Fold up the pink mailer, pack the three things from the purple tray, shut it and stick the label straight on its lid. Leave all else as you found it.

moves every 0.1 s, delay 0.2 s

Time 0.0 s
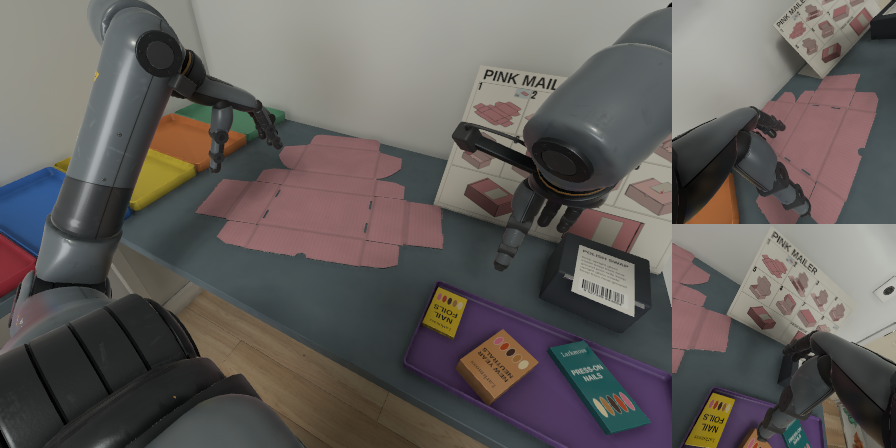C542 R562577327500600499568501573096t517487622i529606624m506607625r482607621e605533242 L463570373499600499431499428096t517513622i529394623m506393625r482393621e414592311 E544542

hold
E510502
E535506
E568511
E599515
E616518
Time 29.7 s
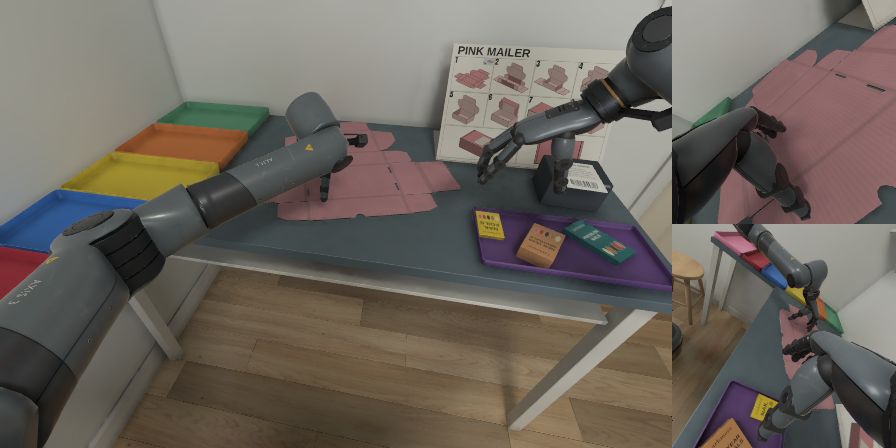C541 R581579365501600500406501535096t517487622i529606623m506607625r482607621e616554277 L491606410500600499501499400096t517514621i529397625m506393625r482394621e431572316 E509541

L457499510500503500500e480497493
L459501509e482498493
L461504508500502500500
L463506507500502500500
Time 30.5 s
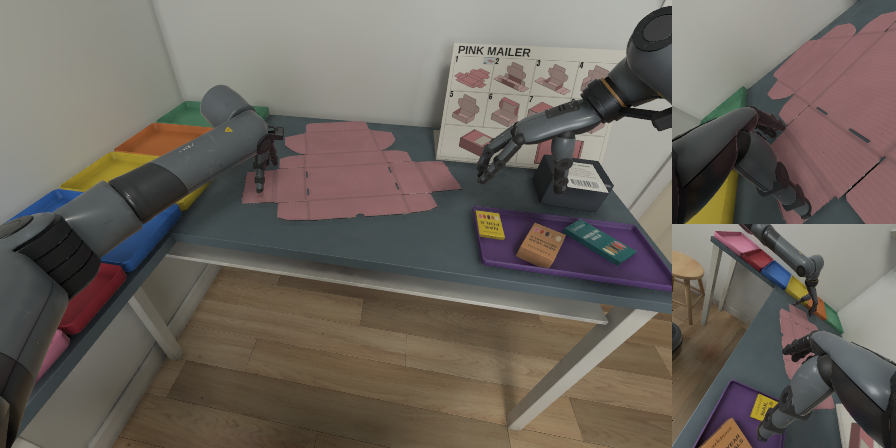C541 R581579365501600500406501535096t517487622i529606623m506607625r482607621e616554277 L455608418500600499494499400096t517513622i529394623m506393625r482393621e416571311 E509541

hold
hold
hold
Lt500502499i500496498m500498499
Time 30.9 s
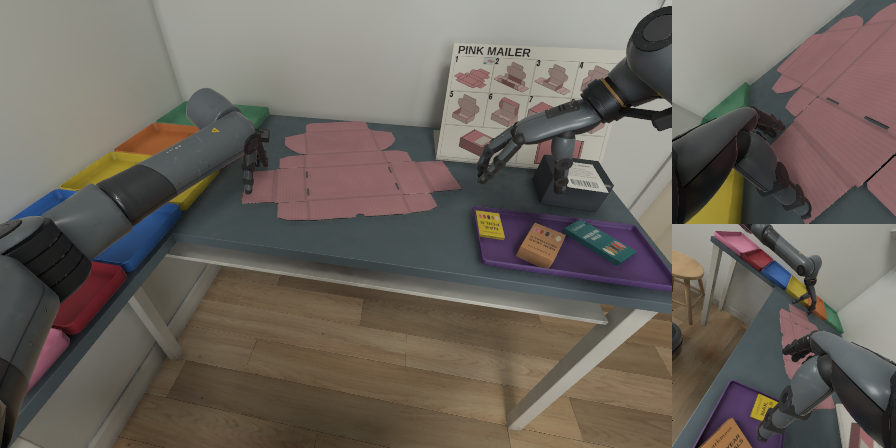C541 R581579365501600500406501535096t517487622i529606623m506607625r482607621e616554277 L452608418500600499494499400096t517513622i529394623m506393625r482393621e416571311 E509541

Lt500510495i501488493m500492495r500496497
Lt500517491i502478486m500487492r499487492
Lt500520486i502482486m500481486r498484489
Li501489491m500486490r498484488
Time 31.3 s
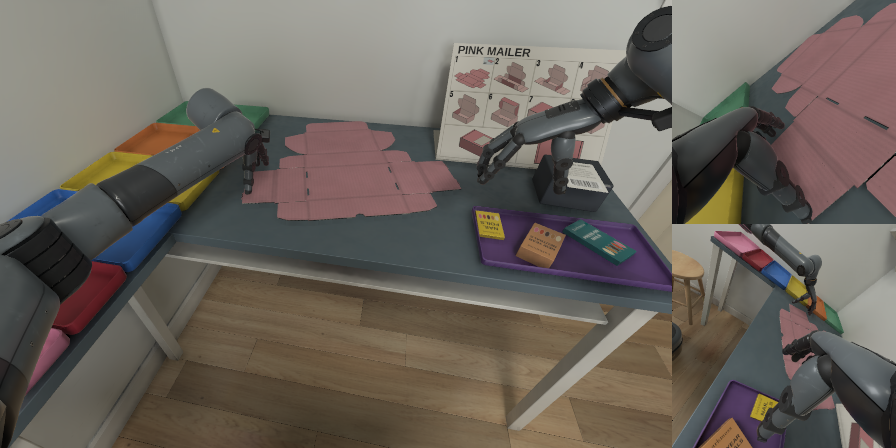C541 R581579365501600500406501535096t517487622i529606623m506607625r482607621e616554277 L453608418500600499494499400096t517522618i530383617m506386621r482388619e416571311 E509541

Li501495495m500490492r499491492
Lt500503497m500494495r499492493
Li500498498
L500501500
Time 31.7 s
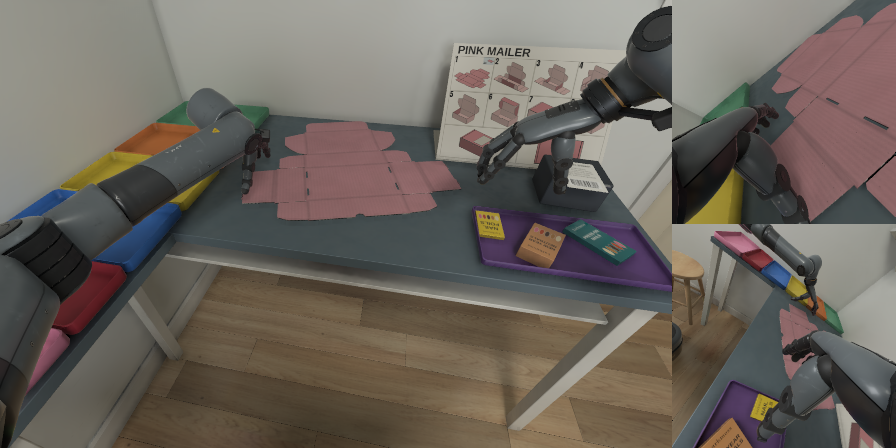C541 R581579365501600500406501535096t517487622i529606623m506607625r482607621e616554277 L453608418500600499494499400096t517536607i532371607m506371609r480373607e416571311 E509541

L501504501500499501500
L502508502501498503500
L502510502501498505500
L502512501501498505500
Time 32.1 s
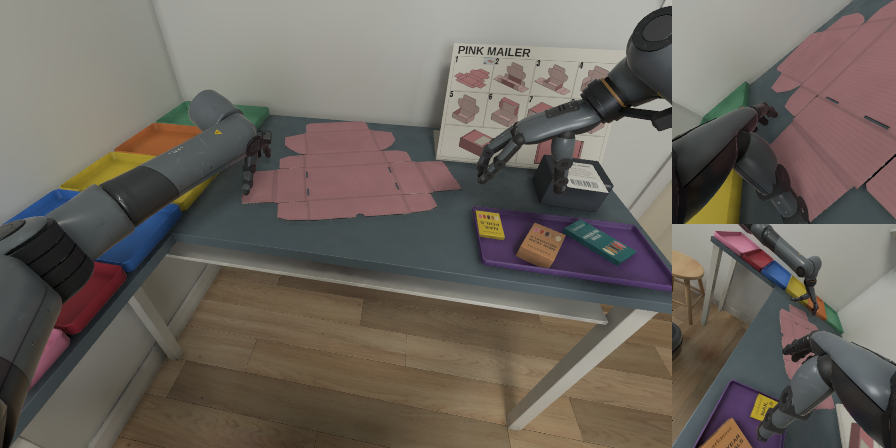C541 R581579365501600500406501535096t517487622i529606623m506607625r482607621e616554277 L453610418498600499496499400096t517537606i532370606m506369607r480369604e417572311 E509541

L502513500501498504500
L501513499500498503500
L500512500
L500511500
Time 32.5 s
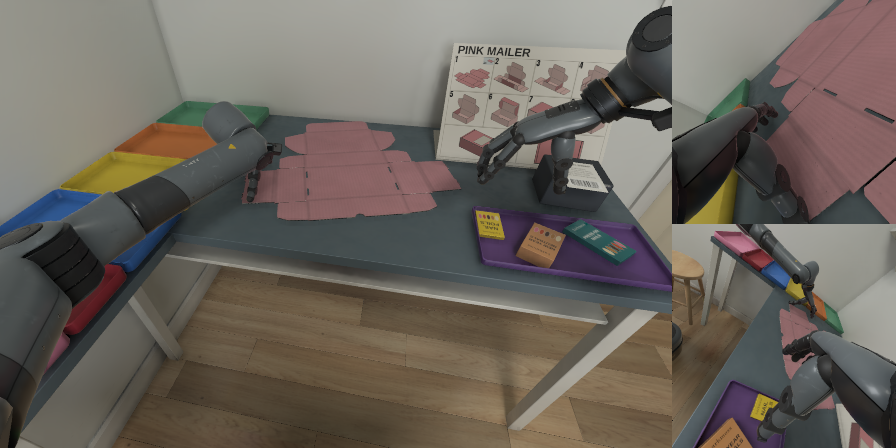C541 R581579365501600500406501535096t517487622i529606623m506607625r482607621e616554277 L453616419492600500499500400096t517537606i532370606m506369607r480369604e419574311 E509541

hold
hold
L499500500
hold
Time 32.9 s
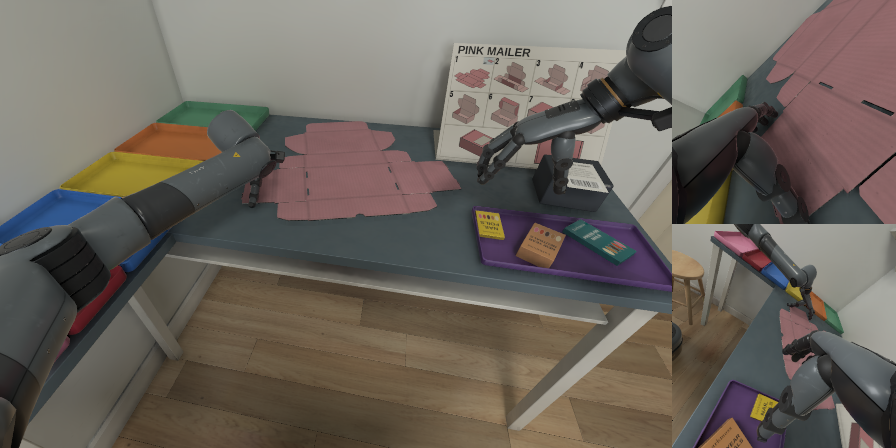C541 R581579365501600500406501535096t517487622i529606623m506607625r482607621e616554277 L453618419491600499499499400096t517537606i532370606m506369607r480369604e420575311 E509541

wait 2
Lt500495504i499505505m500505505r501505504
hold
Li499506505m500506505r501505504
L500502500t500496503r500503503
Lt500494504i500507503m500505501
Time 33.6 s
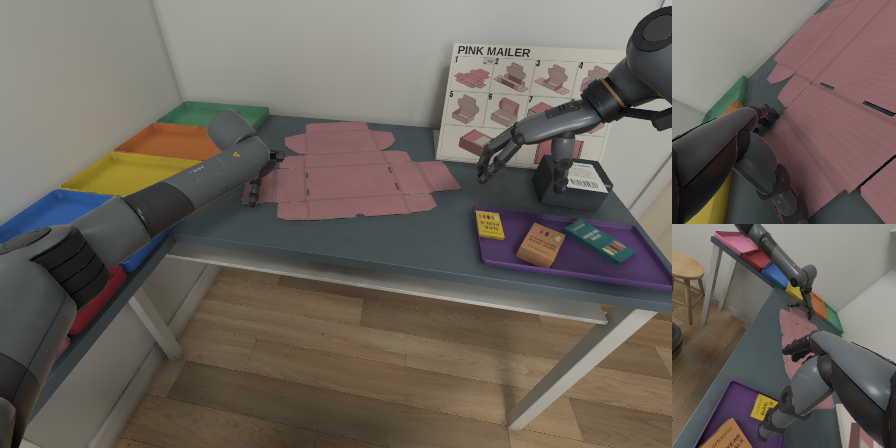C541 R581579365501600501406501535096t517487622i529606623m506607625r482607621e616554277 L453618419491600500499500400096t517534608i531374610m506372611r480374608e420575312 E509541

Lt499486508i499511505m500507502
Lt499485509i499511506m500507503
Lt500492505i500506504m500503502r501505504
Lt501498502i500503503m500500501r501506504
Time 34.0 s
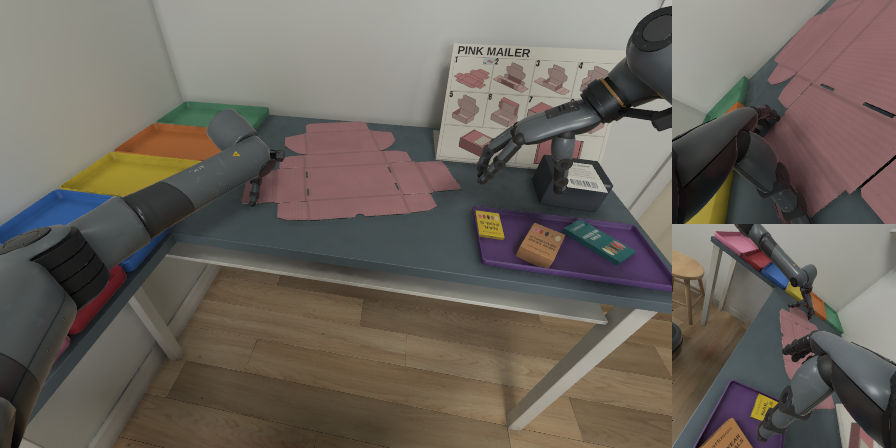C541 R581579365501600501406501535096t517487622i529606623m506607625r482607621e616554277 L453617419491600500499500400096t516530611i531378612m506377612r480376610e420575312 E509541

L498505498t501500500i500502501m500499500
L496505494499501500500
L494505490t501498501i500504502m500501501r500502502
L494505487499502500500t500499501
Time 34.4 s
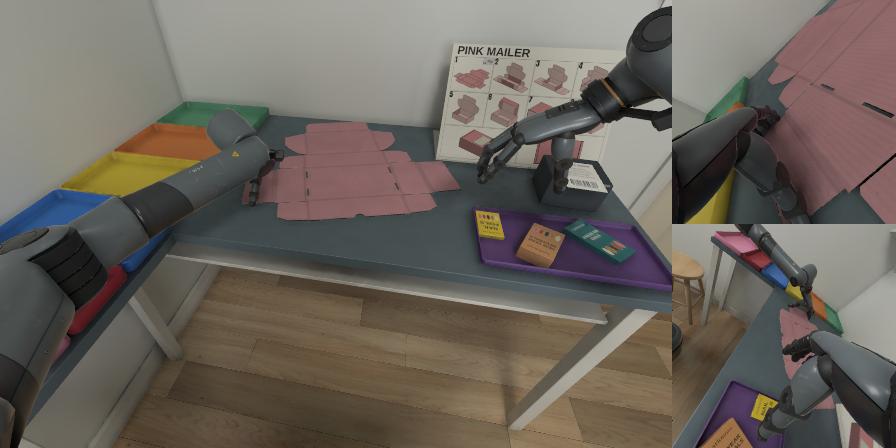C541 R581579365501600500406501535096t517487622i529606623m506607625r482607621e616554277 L453617418492600500499500400096t517530611i531377612m506376613r481381614e418575311 E509541

L494505486e484499491
L494505487499502500500t499500500
L494505488499502500500i500503502m500501501
L494505488499502500500
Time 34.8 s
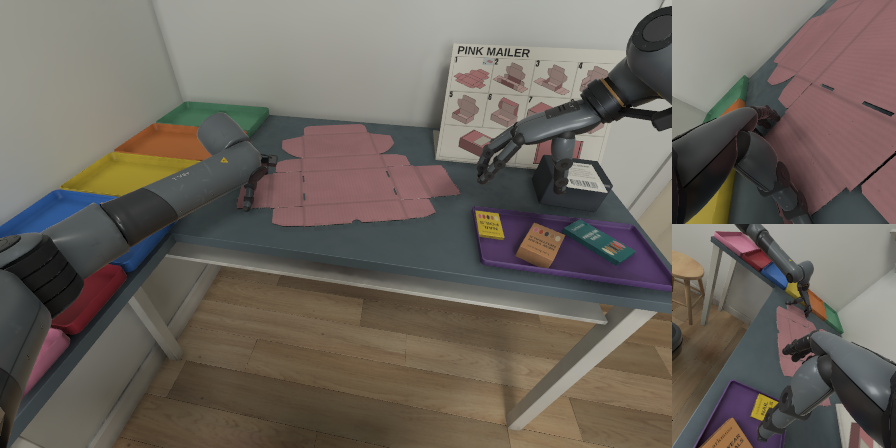C541 R581579365501600501406501535096t517487622i529606623m506607625r482607621e616554277 L451617413492600501497500400096t518531611i531377612m506376613r481383615e412575307 E509541

L495504491t499500500
hold
hold
Li500502501
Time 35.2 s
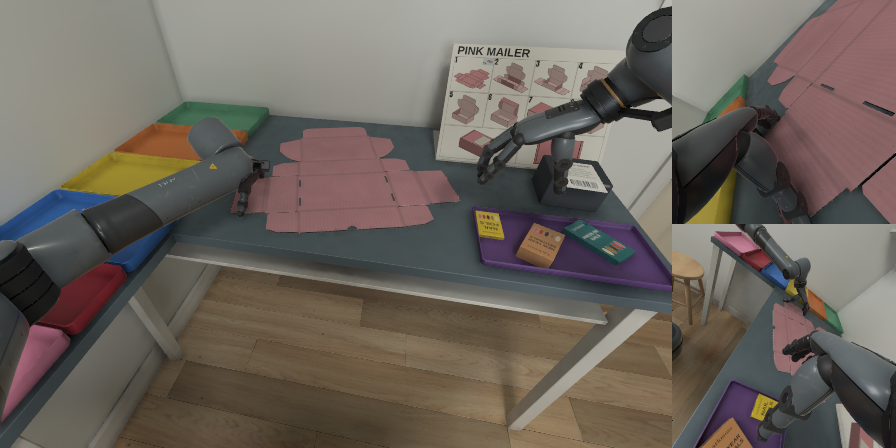C541 R581579365501600500406501535096t517487622i529606623m506607625r482607621e616554277 L449617410492600501495501400096t517532610i531377613m506375613r481383615e408575305 E509541

hold
L498504497499501500500
L496505493499503500500
L494504490499504501500
L494504488499504501500
L494504488499504500500
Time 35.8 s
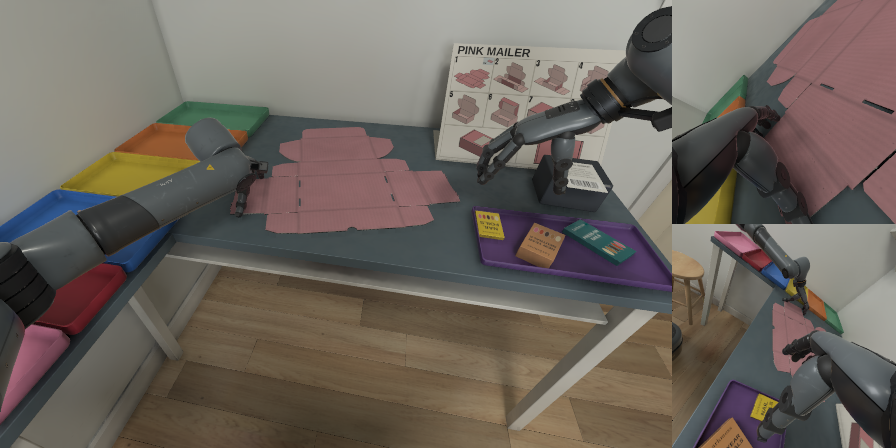C541 R581580365501600500406501535096t517487622i529606623m506607625r482607621e616554277 L448617408492600501493501400096t517532610i531377612m506375613r481383615e405575303 E509541

L493504488499505500500m500501500
L493503486499505500500
L493504485498505500500
L493504484499505500500
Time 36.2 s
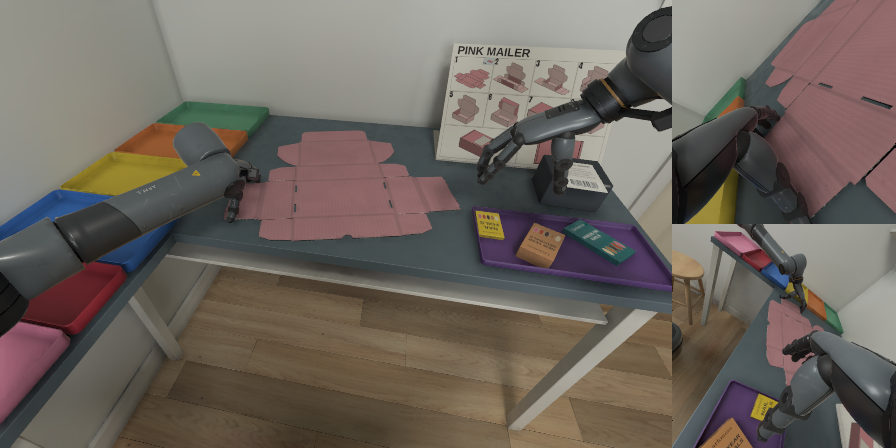C541 R581579365501600500406501535096t517487622i529606623m506607625r482607621e616554277 L445617402491600502486501401096t517532610i531377612m506375613r481383615e400574298 E509541

L493504482499505500500
L493504481499505500500
L494504481499505500500
L496504481499505500500
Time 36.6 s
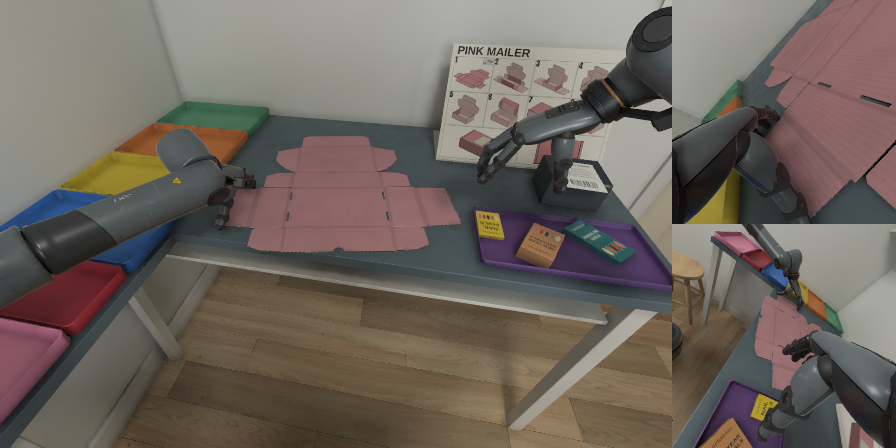C541 R581579365501600500406501535096t517487622i529606623m506607625r482607621e616554277 L443617396492600502480501402096t517532610i531376612m506375613r481383615e394572292 E509541

L497504482499505500500
L496504482499504500500
L496504482499503500500
L496504483498503500500e491489488
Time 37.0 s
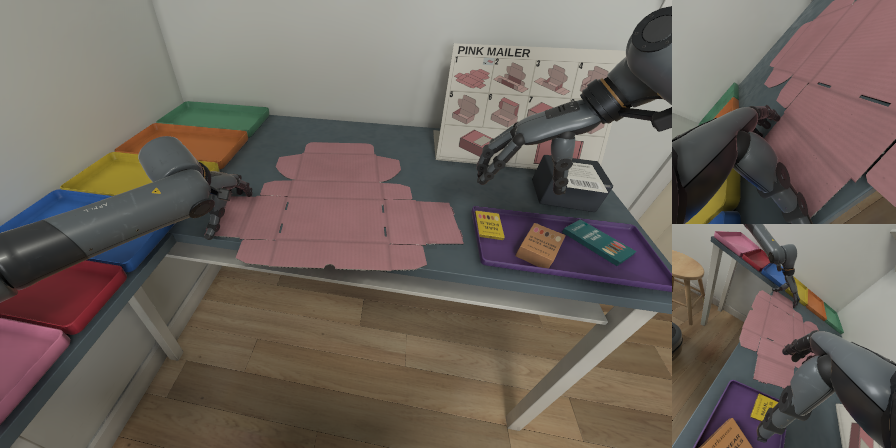C541 R581579365501600500406501535096t517487622i529606623m506607625r482607621e616554277 L441617389492600503474501403096t517532610i531376612m506375613r481383615e389569286 E509541

L497504483
L498505484499502500500
L498505486499502500500
L498504489
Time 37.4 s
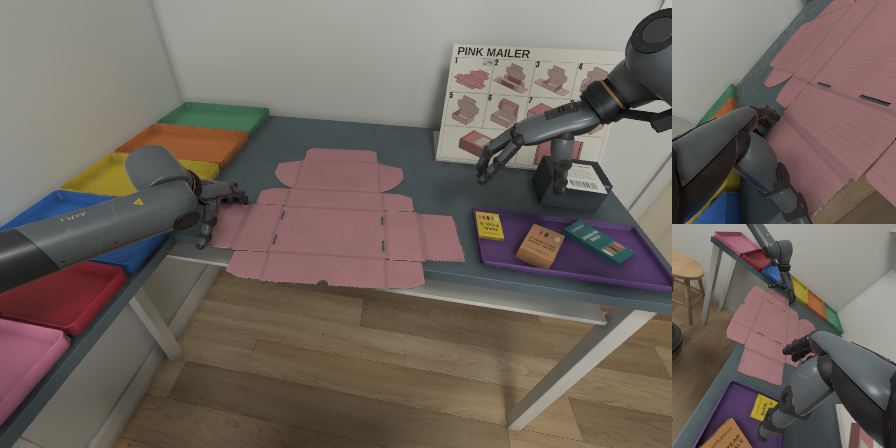C541 R581580365501600500406501534096t517487622i529606623m506607625r482607621e616554277 L440618382492600503471501404096t517532610i531376612m506374613r481383615e385566281 E509541

hold
hold
hold
L500504499499502501500
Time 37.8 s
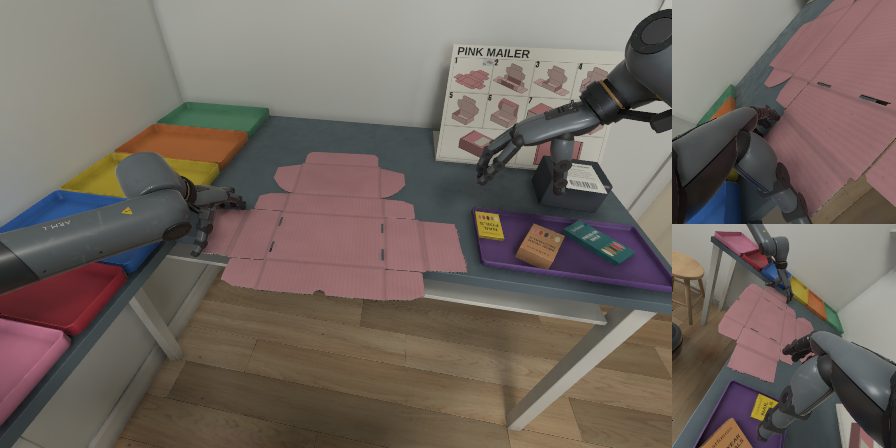C541 R581580365501600500406501535096t517487622i529606623m506607625r482607621e616554277 L439618379492600503470501405096t517532610i531376612m506374613r481383615e384564279 E509541

L500504499499503501500
L500504499499503500500
L500504499499503500500
L500504499499504500500
